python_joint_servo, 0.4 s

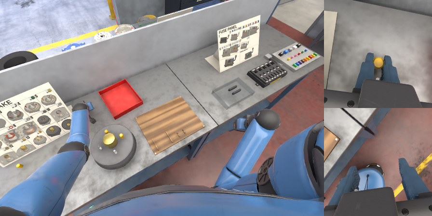R joints 43 -6 130 7 -109 -21, 344 -432 167, 26 -9 -96, -34 -94 0, 69. L joints 13 32 40 -9 -32 13, 716 379 9, 61 22 -76, 34 -94 0, 17. Torso joints 808. Base. Camera 99 -12 850, 53 -9 -84, -17 -99 0
right.servo_j([0.759, -0.105, 2.261, 0.120, -1.896, -0.363])
right.gripper.move(0.069)
left.servo_j([0.223, 0.556, 0.698, -0.157, -0.560, 0.228])
left.gripper.move(0.017)
torso.move(0.808)
base.move(0.000, 0.000, 0.000)

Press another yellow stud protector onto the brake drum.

right.servo_j([0.761, -0.106, 2.263, 0.121, -1.897, -0.364])
left.servo_j([0.228, 0.480, 0.880, -0.107, -0.660, 0.159])
left.gripper.move(0.006)
